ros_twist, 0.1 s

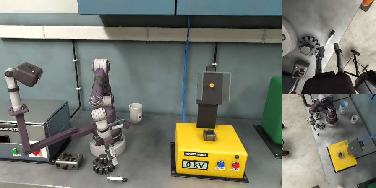R 205 -98 1005, 10 16 -98, 99 -8 9, 30. Camera 804 -436 1534, -73 58 -37, 62 78 0

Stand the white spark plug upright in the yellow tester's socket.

twist: {linear: {x: -0.013, y: -0.011, z: -0.032}, angular: {x: 0.18, y: -0.03, z: -0.69}}
gripper: {position: 0.030}
